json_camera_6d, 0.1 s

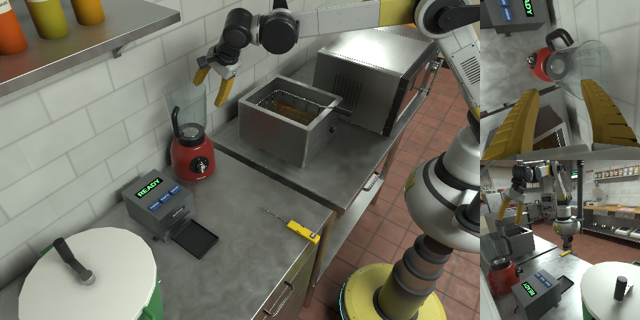R -97 -206 1057, -36 44 82, -70 -71 8, 72. Camera 1838, -1 -74 -68
{"arm": {"position": [-0.097, -0.206, 1.057], "rotation": [-0.619, 0.544, -0.567, -0.698, -0.712, 0.079], "gripper": 0.072}}

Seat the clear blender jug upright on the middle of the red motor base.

{"arm": {"position": [-0.070, -0.211, 1.021], "rotation": [-0.619, 0.545, -0.565, -0.698, -0.711, 0.079], "gripper": 0.072}}
